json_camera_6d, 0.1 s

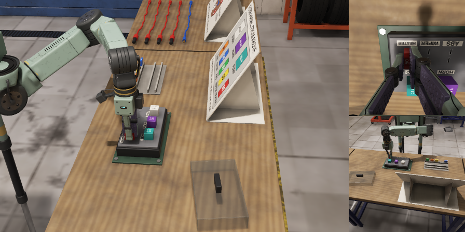R -133 51 1332, 2 82 58, 9 -58 81, 8. Base. Camera 1757, -2 -82 -58
{"arm": {"position": [-0.133, 0.051, 1.332], "rotation": [-0.995, -0.038, 0.087, 0.093, -0.577, 0.811], "gripper": 0.008}, "base": [0.000, 0.000, 0.000]}

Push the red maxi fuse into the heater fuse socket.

{"arm": {"position": [-0.133, 0.051, 1.332], "rotation": [-0.996, -0.038, 0.086, 0.092, -0.577, 0.811], "gripper": 0.022}, "base": [0.000, 0.000, 0.000]}
